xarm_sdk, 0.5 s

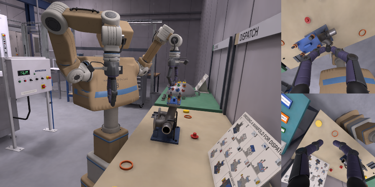R 375 -321 352, 0 0 -100, -86 50 0, 26, tips 0 -22 146, 0 21 147. L 386 128 376, 0 0 -100, 0 -100 0, 11, tips 0 14 146, 0 -13 146. Base. Camera 851 -737 523, -61 76 -22, 77 63 4
right.set_servo_cartesian([375.3, -321.0, 352.1, 180.0, 0.1, -120.2])
right.set_gripper_position(177)
right.move_thumb(0.0, -21.7, 146.1)
right.move_index(0.0, 21.2, 146.5)
left.set_servo_cartesian([386.5, 128.0, 375.7, -179.7, 0.0, -0.1])
left.set_gripper_position(73)
left.move_thumb(0.0, 14.5, 145.5)
left.move_index(0.0, -12.9, 146.2)
base.move(0.0, 0.0, 0.0)

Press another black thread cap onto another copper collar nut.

right.set_servo_cartesian([375.3, -321.1, 352.1, 180.0, 0.0, -120.2])
right.set_gripper_position(179)
right.move_thumb(0.0, -22.1, 146.2)
right.move_index(0.0, 21.5, 146.5)
left.set_servo_cartesian([386.4, 127.9, 375.8, -179.7, 0.0, -0.1])
left.set_gripper_position(0)
left.move_thumb(0.0, 5.8, 142.4)
left.move_index(0.0, 0.6, 140.8)
base.move(0.9, -0.2, 15.6)
